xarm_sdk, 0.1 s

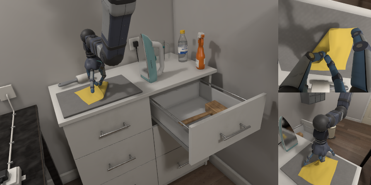R 407 -170 913, 0 0 -100, 88 47 0, 0, tips 0 -8 147, 95 0 143, 1 7 147, -96 0 143. Base. Camera -411 496 1359, 56 -69 -46, -80 -58 -11
arm.set_servo_cartesian([407.2, -169.7, 913.1, 179.8, -0.1, 118.2])
arm.set_gripper_position(0)
arm.move_thumb(0.0, -7.9, 147.2)
arm.move_index(94.6, 0.0, 143.0)
arm.move_middle(0.9, 7.4, 147.0)
arm.move_ring(-96.4, 0.0, 142.7)
base.move(0.0, 0.0, 0.0)

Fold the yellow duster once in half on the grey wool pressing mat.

arm.set_servo_cartesian([422.4, -149.6, 913.1, 179.8, -0.1, 123.2])
arm.move_thumb(0.0, 5.2, 139.4)
arm.move_index(90.5, 0.0, 145.0)
arm.move_middle(-0.1, -10.9, 136.2)
arm.move_ring(-95.9, 0.0, 142.4)
